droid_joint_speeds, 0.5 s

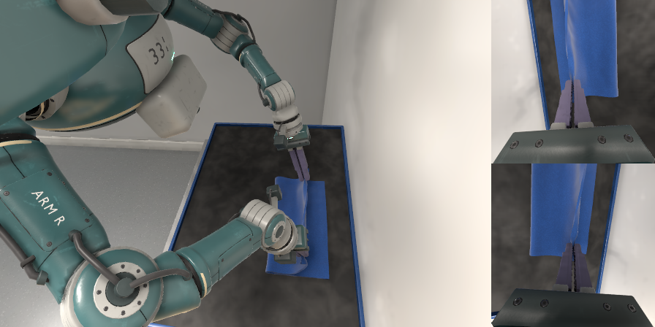R joints 49 36 -88 87 -132 45 -31, 367 -105 1032, 29 26 -92, 95 1 30, 3. L joints 42 36 -77 88 -135 50 -36, 368 110 1033, 29 -25 -92, -95 -1 -30, 3. Torso joints 858. Camera 351 -387 1620, -18 66 -73, 98 16 -10

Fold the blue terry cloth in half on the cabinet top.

[-0.05, -0.16, -0.02, -0.36, 0.05, -0.20, -0.15, 1.00, -0.02, -0.16, -0.01, -0.37, 0.02, -0.21, -0.14, 1.00, 0.000]
